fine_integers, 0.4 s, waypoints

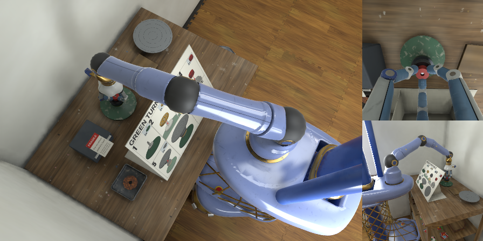R 639 93 90, 0 0 -100, -48 -88 0, 21, tips 0 -19 146, 16 9 146, -17 9 146. Base. Camera 228 406 1231, 12 -29 -95, -88 -48 4
63936,9340,8971,-30440,7736,8,2134,0,-1892,14560,1573,931,14617,-1652,898,14575,0,0,0

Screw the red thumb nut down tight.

63906,9384,9033,-27473,15228,43,2217,0,-2000,14569,1694,1001,14629,-1778,929,14586,1,2,1
